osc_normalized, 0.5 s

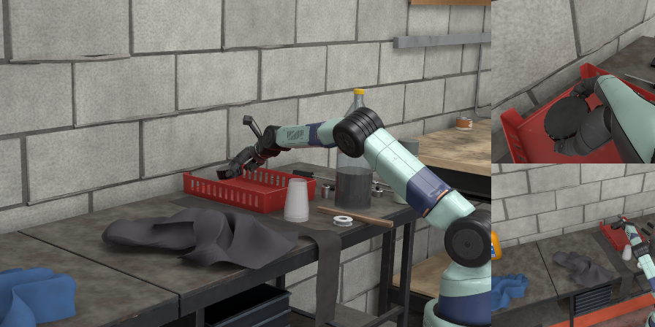R 560 -675 983, 69 -18 -70, -21 -98 4, 74, tips 15 2 125, 24 92 125, 6 91 125, -10 42 56, -22 42 51. Camera 687 1647 1524, -7 -97 -22, -100 7 2

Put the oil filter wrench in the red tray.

[0.004, 0.002, -0.266, 0.000, 0.000, 0.000, -0.24, 0.000, 0.000, 0.000, 0.000, 0.000, 0.000, 0.000, 0.000, 0.000, 0.000, 0.000, 0.000, 0.000, 0.000, 0.000]
